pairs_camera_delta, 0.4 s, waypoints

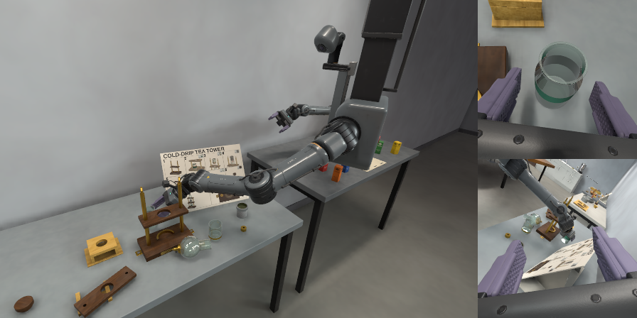R 204 -190 1330, -57 40 -72, -62 -78 5, 81. L -367 234 1071, -78 63 -2, -36 -42 83, 83. Base. Camera 757, 5 -90 -42

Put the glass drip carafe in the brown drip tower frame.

R: position x=+0 y=+0 z=+0 | L: position x=-18 y=+24 z=+5 rotation rx=+0.0 ry=-0.1 rz=+0.0 grip=-40 | base forward=+0 left=+0 turn_left=+0.0
